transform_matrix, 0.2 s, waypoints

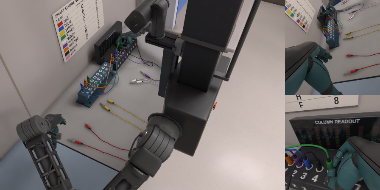R 581 -490 60, 2 66 -75, 100 1 3, 2, tips 20 34 106, 19 56 108, 6 45 63, -10 43 55. L 445 286 225, 0 0 -100, -34 94 0, 96, tips 15 12 123, 21 -106 124, 4 -106 125, -13 -107 122. Base. Camera -86 666 1148, 26 -60 -76, -90 -43 3
right matrix: -0.032 0.999 0.015 0.581 0.754 0.014 0.657 -0.490 0.657 0.032 -0.754 0.060; gripper: 0.002; thumb: 0.020 0.034 0.106; index: 0.019 0.056 0.108; middle: 0.006 0.045 0.063; ring: -0.010 0.043 0.055
left matrix: -0.939 -0.345 0.000 0.445 -0.345 0.939 0.002 0.286 -0.001 0.002 -1.000 0.225; gripper: 0.096; thumb: 0.015 0.012 0.123; index: 0.021 -0.106 0.124; middle: 0.004 -0.106 0.125; ring: -0.013 -0.107 0.122
base: 0.000 0.000 0.000

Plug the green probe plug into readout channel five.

right matrix: -0.020 1.000 0.004 0.578 0.750 0.012 0.661 -0.488 0.661 0.016 -0.750 0.049; gripper: 0.000; thumb: 0.019 0.051 0.097; index: 0.022 0.041 0.098; ring: -0.010 0.043 0.056
left matrix: -0.939 -0.345 0.000 0.444 -0.345 0.939 0.003 0.287 -0.001 0.002 -1.000 0.225
